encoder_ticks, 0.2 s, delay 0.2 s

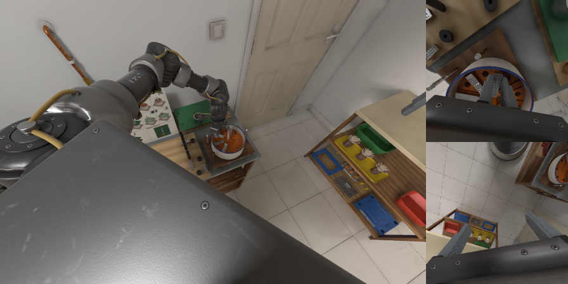R joints 131 25 -130 84 -74 38 142, 577 -290 537, 0 0 -100, 0 100 0, 110. L joints 76 29 -116 81 -56 -7 63, 523 267 106, 0 0 -100, 98 18 0, 15. Torso joints 915. Base. Head 32 59. Camera 107 36 815, 43 27 -86, 53 -85 0
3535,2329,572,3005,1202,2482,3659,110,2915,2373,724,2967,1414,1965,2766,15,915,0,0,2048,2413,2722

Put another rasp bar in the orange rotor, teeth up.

3536,2329,572,3004,1202,2483,3659,110,2909,2372,723,2960,1420,1965,2760,8,915,0,0,2048,2412,2721
